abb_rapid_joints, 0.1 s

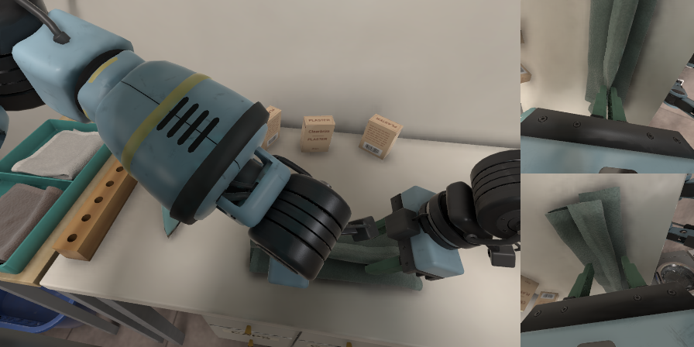R joints 139 51 -120 130 -89 49 -15, 408 -146 881, 9 36 -93, -100 0 -9, 50. L joints 136 8 -110 123 76 -75 27, 394 -5 884, 35 0 -94, -94 0 -35, 5. Torso joints 380. Base. Head 9 49. Camera 201 12 1279, 65 10 -75, 15 -99 0
T_ROB_R: MoveAbsJ [138.8,51.3,-120.2,130.3,-89.4,49.2,-15.4], vmax, fine, tool0;
T_ROB_R: g_MoveTo 49.9;
T_ROB_L: MoveAbsJ [135.9,8.1,-109.8,122.5,75.6,-75.2,27.1], vmax, fine, tool0;
T_ROB_L: g_MoveTo 5.2;
Set_torso [379.7];
Set_base [0.0,0.0,0.0];
Set_head [8.7,48.6];

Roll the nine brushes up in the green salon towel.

T_ROB_R: MoveAbsJ [136.0,52.3,-119.8,128.8,-85.9,43.1,-20.0], vmax, fine, tool0;
T_ROB_L: MoveAbsJ [135.7,8.0,-110.0,122.5,75.3,-75.1,27.2], vmax, fine, tool0;
T_ROB_L: g_MoveTo 6.5;
Set_torso [381.2];
Set_head [8.9,48.6];
